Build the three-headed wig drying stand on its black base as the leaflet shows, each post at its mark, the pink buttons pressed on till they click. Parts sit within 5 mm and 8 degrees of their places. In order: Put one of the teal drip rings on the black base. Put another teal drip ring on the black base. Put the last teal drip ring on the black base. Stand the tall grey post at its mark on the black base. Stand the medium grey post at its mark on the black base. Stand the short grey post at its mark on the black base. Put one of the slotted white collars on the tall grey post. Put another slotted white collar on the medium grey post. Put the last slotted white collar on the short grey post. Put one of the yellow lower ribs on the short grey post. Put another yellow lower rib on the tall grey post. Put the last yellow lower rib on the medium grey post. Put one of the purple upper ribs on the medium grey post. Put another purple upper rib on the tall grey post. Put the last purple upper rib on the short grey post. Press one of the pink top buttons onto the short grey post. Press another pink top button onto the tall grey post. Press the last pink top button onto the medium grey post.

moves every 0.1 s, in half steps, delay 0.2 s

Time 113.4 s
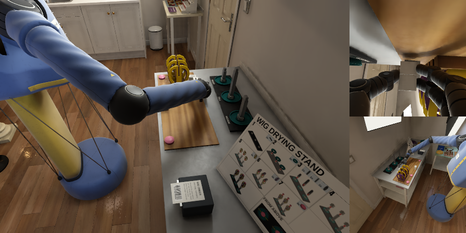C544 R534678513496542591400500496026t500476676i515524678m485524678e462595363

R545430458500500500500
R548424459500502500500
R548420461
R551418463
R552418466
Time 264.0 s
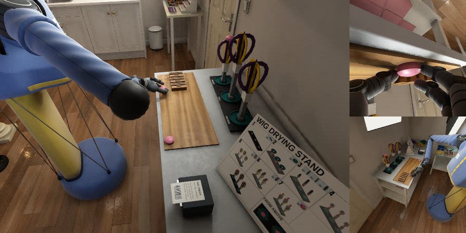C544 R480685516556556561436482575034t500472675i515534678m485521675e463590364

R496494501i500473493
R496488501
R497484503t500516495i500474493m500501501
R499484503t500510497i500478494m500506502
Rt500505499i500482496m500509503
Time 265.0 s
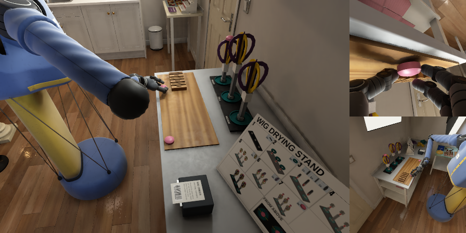C544 R480682516555556562436481575033t500471676i515534678m485520675e463589363

R500462500
R504442499e498454480
R510428499e498444480
R522414495500502500500t500510497i500485496m500499500e496428474
R533406491
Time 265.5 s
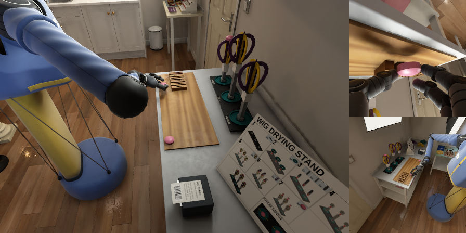C544 R480677516555556562436481575034t500471676i515534679m485521676e463584361

R544402488500504500500t500513496i500483495m500497499
R551404483498504501500t500515495i500481495m500496499
R556406484498504501500t500518494i500479494m500495498e488420475
R560408485498504501500t500520493i500477493m500494498
R561414487498504501500t500521492i500475492m500494498
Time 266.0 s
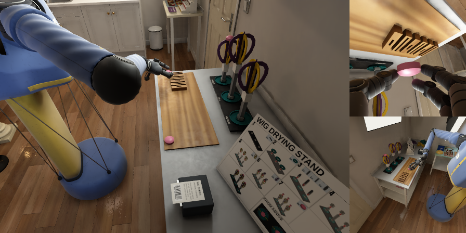C544 R490651513557556560438481576032t500471676i515534678m485518675e460566354

R563416486498506501500
R566416483500506500500t500521492i500472492m500496499e487452485
R567420480500506500500t500521493e485456486
R571422479t500518494i500473492m500500501e482462485
R575426478498504501500t500514496i500475493m500504502
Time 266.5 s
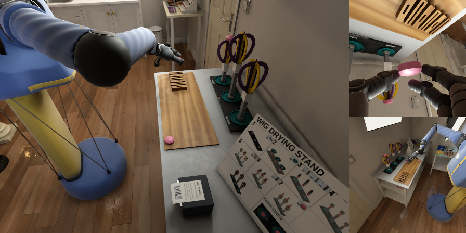C544 R508629508559556558441481579027t500473676i515535678m485511673e457550350

R577428479498506501500t500513496i500476493m500505502
R580432480500506500500t500507498i500481495m500508502
R582430480500506500500t500508498
R581430476499506498500t500508498e496476499
R581432476499506498500i500483496
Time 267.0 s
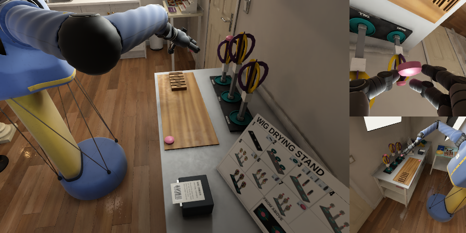C544 R526612503561556556444481581029t500473676i515535679m485514674e454541348

R582436475499506498500
R585436477500506500500
R583434477500506500500e506478511
R583436477t500512496i500488498m500498500e509478516
R584442479499504498500t500496502i500503503m500505503e512482517
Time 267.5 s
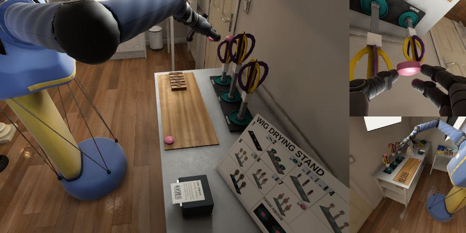C544 R552593495564556553448481583028t500473676i515530678m485519675e455536349

R581448478499506498500
R577458479
R570470482
R558480485i500501500
R535496491
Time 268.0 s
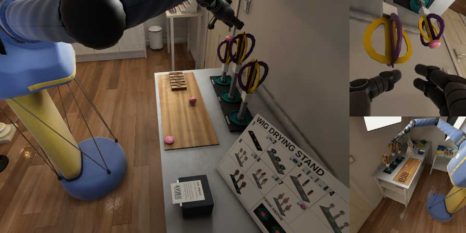C544 R575579488566556550451481585025t500476677i515523678m485523678e458530354

R515508495
R504514499e503504503
R500512500
R498504501
hold
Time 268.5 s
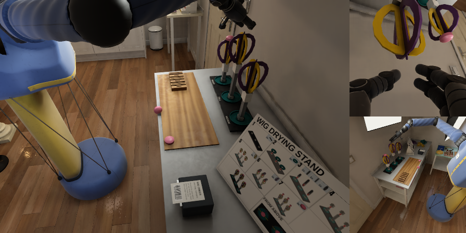C544 R584580486566556550451481585026t500475677i515524678m485523678e460530357

R496498501
hold
hold
hold
hold
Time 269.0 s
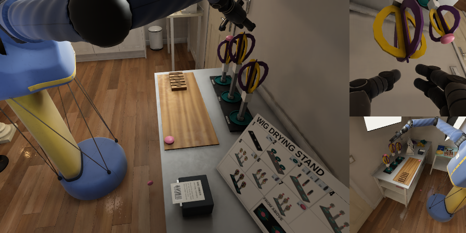C544 R585581486566556550451481585026t500475677i515524678m485523678e460531357

hold
hold
hold
hold
hold
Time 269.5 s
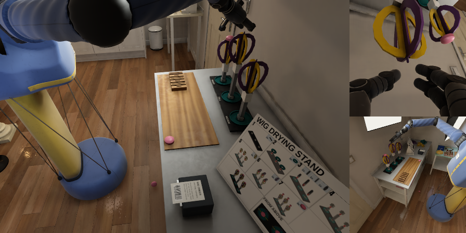C544 R585581486566556550451481585026t500475677i515524678m485523678e460531357

hold
hold
hold
hold
hold
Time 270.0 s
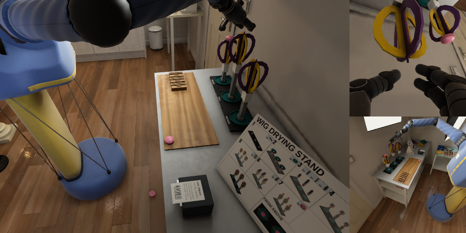C544 R585581486566556550451481585026t500475677i515524678m485523678e460531357

hold
hold
hold
hold
hold
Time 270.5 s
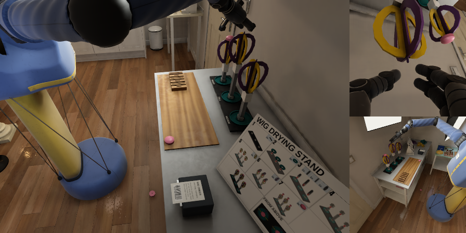C544 R585581486566556550451481585026t500475677i515524678m485523678e460531357

hold
hold
hold
hold
hold
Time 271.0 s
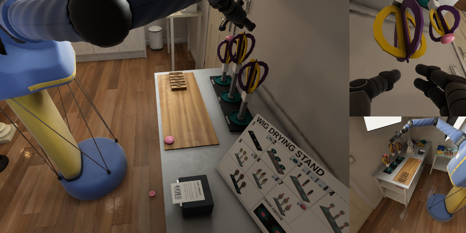C544 R585581486566556550451481585026t500475677i515524678m485523678e460531357

hold
hold
hold
hold
hold
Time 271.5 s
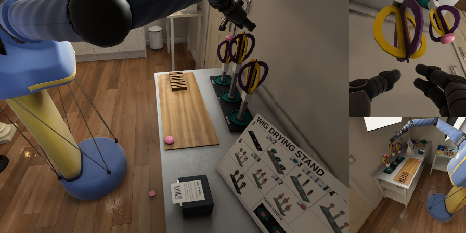C544 R585581486566556550451481585026t500475677i515524678m485523678e460531357

hold
hold
hold
hold
hold
